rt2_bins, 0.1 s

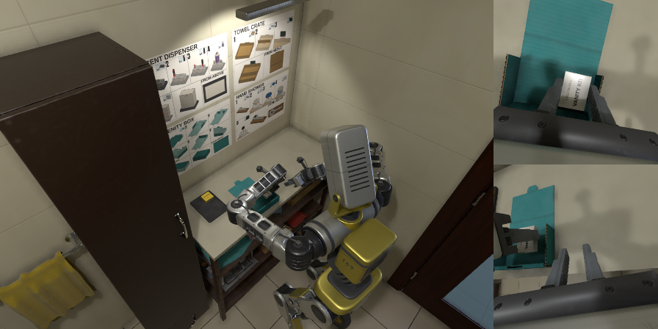R 450 -130 900, 61 24 -75, 22 -97 -13, 24. L 491 -7 880, 35 3 -93, 10 -100 0, 41. Base. Camera -257 662 2032, 58 -43 -69, -60 -80 0

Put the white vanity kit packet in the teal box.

0 128 128 128 128 128 128 200 128 128 121 128 128 128 166 128 128 128
